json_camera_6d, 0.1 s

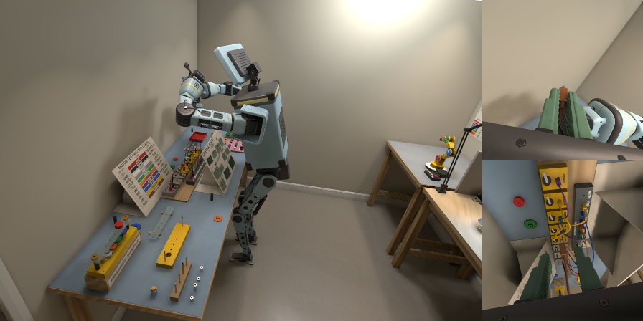R -334 -277 1870, -5 100 -4, 100 6 4, 32. L -348 -534 1740, -44 -24 86, 86 -37 34, 11. Base. Camera 995, 8 -87 -49
{"right": {"position": [-0.334, -0.277, 1.870], "rotation": [-0.045, 0.037, 0.998, 0.997, 0.057, 0.043], "gripper": 0.032}, "left": {"position": [-0.348, -0.534, 1.740], "rotation": [-0.242, -0.895, -0.375, 0.864, -0.374, 0.335], "gripper": 0.011}, "base": [0.000, 0.000, 0.000]}

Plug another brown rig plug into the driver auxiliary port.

{"right": {"position": [-0.334, -0.277, 1.870], "rotation": [-0.050, 0.038, 0.998, 0.997, 0.060, 0.048], "gripper": 0.032}, "left": {"position": [-0.348, -0.534, 1.741], "rotation": [-0.243, -0.895, -0.375, 0.864, -0.375, 0.335], "gripper": 0.000}, "base": [0.000, 0.000, 0.000]}
